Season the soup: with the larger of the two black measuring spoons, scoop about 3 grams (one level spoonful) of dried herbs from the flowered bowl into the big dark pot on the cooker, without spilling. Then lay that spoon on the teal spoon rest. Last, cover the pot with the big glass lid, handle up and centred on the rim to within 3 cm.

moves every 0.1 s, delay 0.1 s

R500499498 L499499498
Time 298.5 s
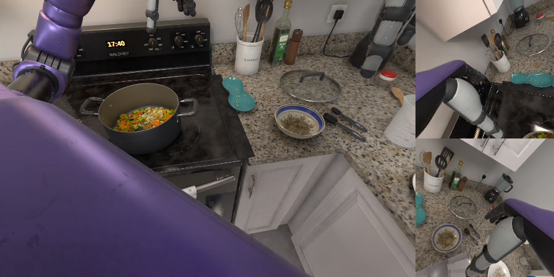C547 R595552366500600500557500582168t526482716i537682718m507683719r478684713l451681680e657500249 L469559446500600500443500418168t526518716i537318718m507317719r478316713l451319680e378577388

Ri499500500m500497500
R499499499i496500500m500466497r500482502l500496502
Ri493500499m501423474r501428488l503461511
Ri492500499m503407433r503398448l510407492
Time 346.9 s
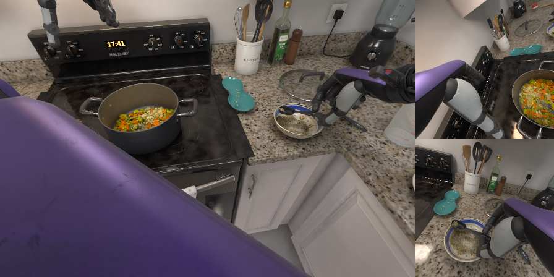C547 R587615388462592510511494599000t530562696i531598698m511579609r483575598l461573589e672576242 L405559419499600500443500418168t526519716i537318718m507317719r478316713l451319680e332584351

R447469497500498500500
R446477497
R446482498
R443484498
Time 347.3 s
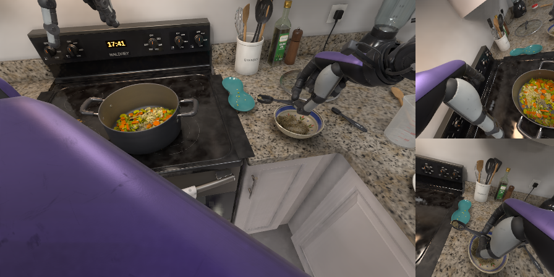C547 R565604387462592510510494599000t530562696i531598698m511579609r483575598l461573589e664571254 L405559419499600500443500418168t526519716i537318718m507317719r478316713l451319680e332584352

R442484498
R442484497
R443486497e469497530
R443487496500500500500e467498529
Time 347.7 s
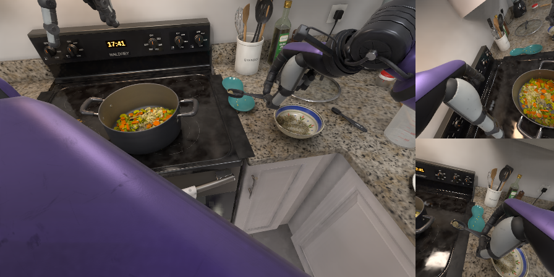C547 R540598387462592509510494599000t530562696i531598698m511579609r483575598l461573589e652566267 L405559419499600500443500418168t526519716i537318718m507317719r478316713l451319680e332584352

R442489495499500501500e466497528
R442491493499500501500e466497526
R443493492498501501500e464499525
R444493491497502502500e465494523
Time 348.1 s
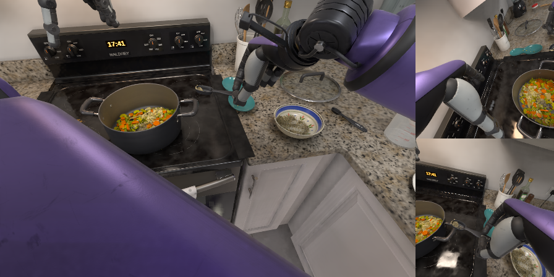C547 R515594384461592507512497599000t530562696i531598698m511579609r483575598l461573589e636562279 L405559419499600500443500418168t526519716i537318718m507317719r478316713l451319680e332584352

R444494489496503502500e469474520
R447496489494504503500e472454517
R451495489491505504500e473447513
R457496488488507506500e472449510
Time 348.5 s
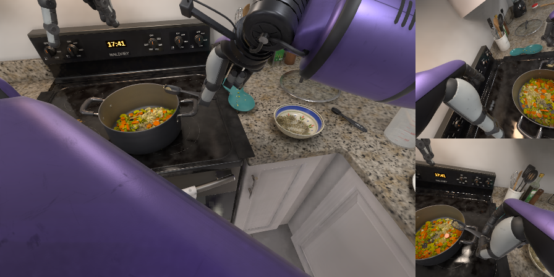C547 R491593379458591499518509598000t530562696i531598698m511579609r483575598l461573589e621543288 L405559419499600500443499418168t526519716i537318718m507317719r478316713l451319680e332584352

R462496488486508507500e473453506
R467496488486509507500e476461503
R472496488486510508500e480469501
R479497488486511508500e485481501
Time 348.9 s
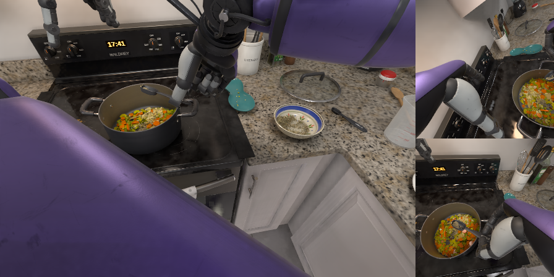C547 R475593373447584486529534589000t530562696i531598698m511579609r483575598l461573589e608523290 L405559419499600500443500418168t526519716i537318718m507317719r478316713l451319680e332584352

R485497490487512508500e492498502
R487497490487512508500e496512504
R488498489487511508500e497516505
R488498490487510508500e498506502
